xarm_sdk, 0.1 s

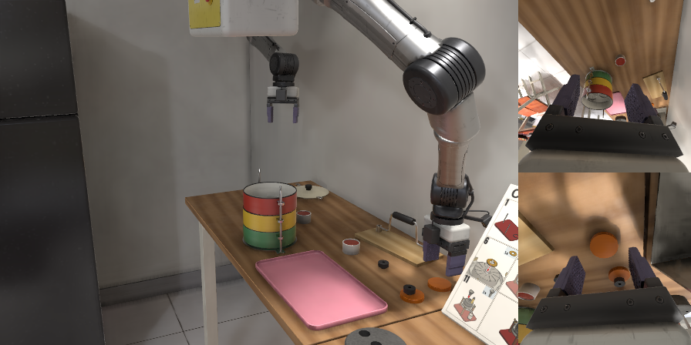R 341 -378 62, 0 0 -100, -7 -100 0, 68. L 233 250 305, -8 -11 -99, 82 -57 0, 70. Base. Camera -415 -1140 562, 36 89 -27, 93 -38 -1
right.set_servo_cartesian([341.4, -378.3, 62.1, 179.9, 0.0, -4.0])
right.set_gripper_position(617)
left.set_servo_cartesian([233.3, 249.9, 304.6, 179.8, 7.9, 55.2])
left.set_gripper_position(631)
base.move(0.0, 0.0, 0.0)

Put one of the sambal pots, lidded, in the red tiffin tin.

right.set_servo_cartesian([340.9, -377.1, 41.2, 179.8, 0.1, -4.0])
